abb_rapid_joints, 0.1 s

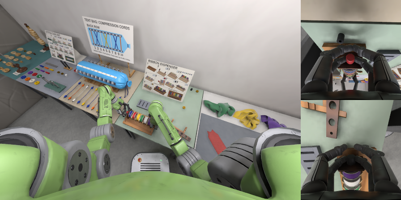R joints -30 -24 47 80 47 -133 -78, 368 -43 55, -2 -5 -100, -92 40 0, 15, tips 18 -16 146, 18 15 146, -18 17 147, -18 -17 147. L joints 15 4 39 48 151 137 -86, 476 206 46, -19 -43 -88, 92 -39 0, 0, tips 18 9 141, 18 -2 139, -18 -17 145, -18 15 144. Torso joints 804. Base. Head 0 57. Camera 103 1 817, 54 0 -84, 0 -100 0
T_ROB_R: MoveAbsJ [-29.7,-23.9,46.7,79.8,47.1,-133.0,-78.3], vmax, fine, tool0;
T_ROB_R: g_MoveTo 14.9;
T_ROB_R: Set_thumb [18.4,-15.6,146.4];
T_ROB_R: Set_index [18.4,15.3,146.5];
T_ROB_R: Set_middle [-18.4,16.5,146.6];
T_ROB_R: Set_ring [-18.4,-16.5,146.6];
T_ROB_L: MoveAbsJ [14.7,3.6,38.7,48.2,151.0,136.8,-85.9], vmax, fine, tool0;
T_ROB_L: g_MoveTo 0.0;
T_ROB_L: Set_thumb [18.3,8.7,141.2];
T_ROB_L: Set_index [18.4,-1.8,139.0];
T_ROB_L: Set_middle [-18.4,-16.8,144.6];
T_ROB_L: Set_ring [-18.4,15.0,144.2];
Set_torso [804.1];
Set_base [0.0,0.0,0.0];
Set_head [0.1,57.2];

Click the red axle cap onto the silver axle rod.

T_ROB_R: MoveAbsJ [-29.7,-23.8,46.6,79.7,47.1,-133.0,-78.3], vmax, fine, tool0;
T_ROB_R: g_MoveTo 15.2;
T_ROB_R: Set_thumb [18.4,-15.8,146.5];
T_ROB_R: Set_index [18.4,15.7,146.6];
T_ROB_R: Set_middle [-18.4,-19.4,126.6];
T_ROB_R: Set_ring [-18.4,19.4,126.6];
T_ROB_L: MoveAbsJ [14.4,3.3,38.7,48.5,151.2,136.7,-85.6], vmax, fine, tool0;
T_ROB_L: Set_thumb [18.3,-0.1,136.4];
T_ROB_L: Set_index [18.4,11.0,131.9];
T_ROB_L: Set_middle [-18.4,13.1,128.7];
T_ROB_L: Set_ring [-18.4,-13.2,128.6];
Set_base [0.0,-0.1,0.0];
Set_head [-0.1,57.2];
